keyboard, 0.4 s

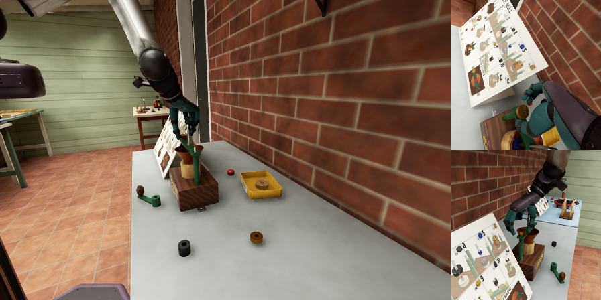R -144 155 674, 1 100 -1, 43 0 90, 43, tips 15 18 124, 24 76 125, 6 76 125, -10 40 66, -21 39 59. Base. Camera 348, 0 31 95, 100 2 0

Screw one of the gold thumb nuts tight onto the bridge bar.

> a1 q47
